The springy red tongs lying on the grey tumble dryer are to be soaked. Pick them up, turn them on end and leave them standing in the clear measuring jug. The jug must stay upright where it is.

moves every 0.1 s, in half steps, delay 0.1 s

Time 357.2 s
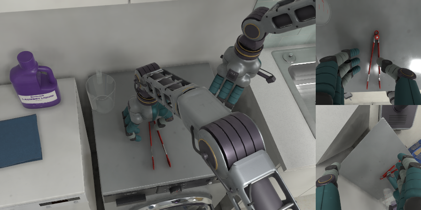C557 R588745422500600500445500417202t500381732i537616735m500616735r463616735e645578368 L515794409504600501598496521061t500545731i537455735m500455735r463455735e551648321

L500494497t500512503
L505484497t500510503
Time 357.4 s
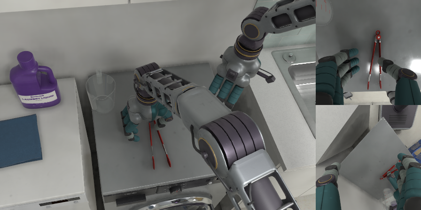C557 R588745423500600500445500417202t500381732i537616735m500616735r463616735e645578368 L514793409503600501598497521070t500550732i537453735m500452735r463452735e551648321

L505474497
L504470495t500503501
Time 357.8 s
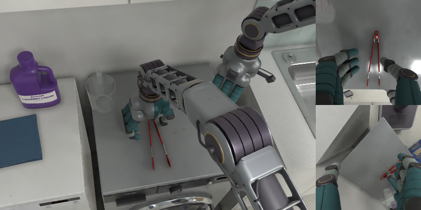C557 R588745423500600500445500417202t500381732i537616735m500616735r463616735e645578368 L515789409500600501598499522077t500558734i537452735m500452735r463452735e554643321

L505488504
L511494512t500496499
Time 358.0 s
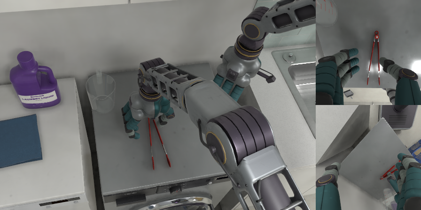C557 R588745422500600500445500417202t500381732i537616735m500616735r463616735e645578368 L515788409500600501598500522073t500553733i537452735m500452735r463452735e554642321

L513496518
L516494523
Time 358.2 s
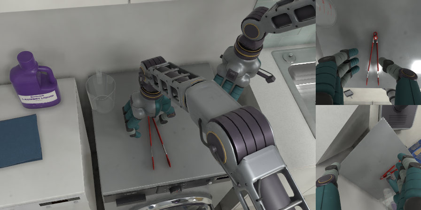C557 R588745423500600500445500417202t500381732i537616735m500616735r463616735e645578368 L516788411500600500598500522071t500551732i537452735m500452735r463452735e555643321

L516494523
L514494524
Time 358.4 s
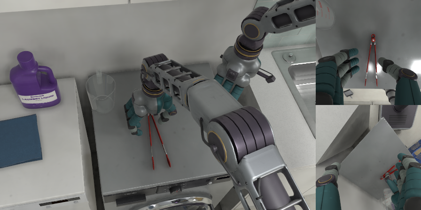C557 R588745423500600500445500417202t500381732i537616735m500616735r463616735e645578368 L517787413500600500598500522070t500551732i537452735m500452735r463452735e556645322

L515496521500502500500
L512496521
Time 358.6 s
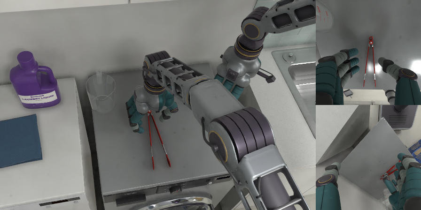C557 R588745423500600500445500417202t500381732i537616735m500616735r463616735e645578368 L519787416500600500598500522070t500551732i537452735m500452735r463452735e557647323

L511496516
L508498511
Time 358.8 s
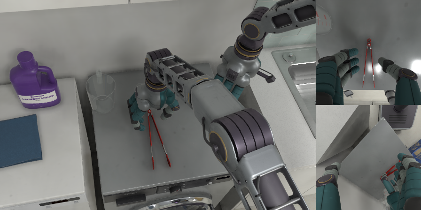C557 R588745423500600500445500417202t500381732i537616735m500616735r463616735e645578368 L520787418500600499598500521070t500551732i537452735m500452735r463452735e558650324

hold
hold
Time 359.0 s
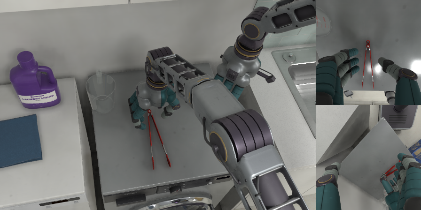C557 R588745423500600500445500417202t500381732i537616735m500616735r463616735e645578368 L521787420500600499598500521070t500551732i537452735m500452735r463452735e559652325

hold
hold
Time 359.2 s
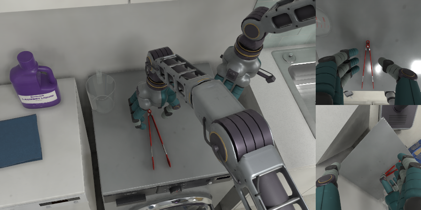C557 R588745423500600500445500417202t500381732i537616735m500616735r463616735e645578368 L521787420500600499598500521070t500551732i537452735m500452735r463452735e559652325

L500500497t500494500i500505500m500505500r500505500
L500508497
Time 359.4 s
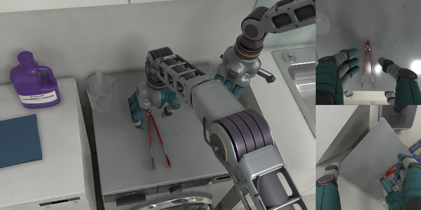C557 R588745423500600500445500417202t500381732i537616735m500616735r463616735e645578368 L521787420500600500598500521070t500551732i537452735m500452735r463452735e559652325

L500514497i500505500m500505500r500505500
L500518497t500494498i500503499m500503499r500503499
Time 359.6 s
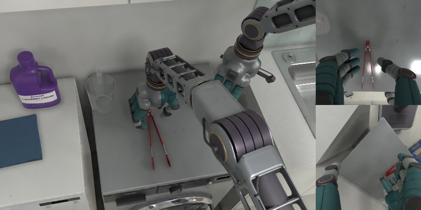C557 R588745423500600500445500417202t500381732i537616735m500616735r463616735e645578368 L521789420500600500598500521062t500546732i537456735m500456735r463456735e559653325

L500518497t500499500i500501500m500501500r500501500
L502522496m500501500r500501500
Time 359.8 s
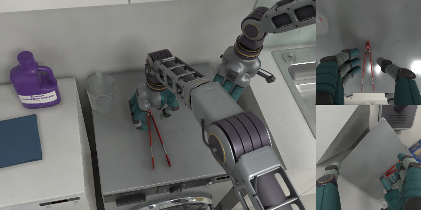C557 R588745423500600500445500417202t500381732i537616735m500616735r463616735e645578368 L521791420500600499598500521058t500544731i537458734m500458734r463458734e558655326

L502522496
L502520496
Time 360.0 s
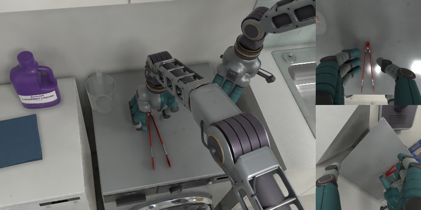C557 R588745423500600500445500417202t500381732i537616735m500616735r463616735e645578368 L521793420500600499598500521058t500545732i537458734m500458734r463458734e558657326

L499514496
L499508496
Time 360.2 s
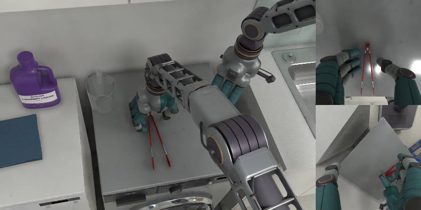C557 R588745423500600500445500417202t500381732i537616735m500616735r463616735e645578368 L521796420500600499598500521058t500545732i537458734m500458734r463458734e558658326

hold
hold
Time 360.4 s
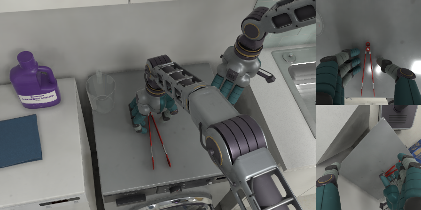C557 R588745423500600500445500417202t500381732i537616735m500616735r463616735e645578368 L521797420500600500598500521058t500545732i537458734m500458734r463458734e558659326

hold
hold
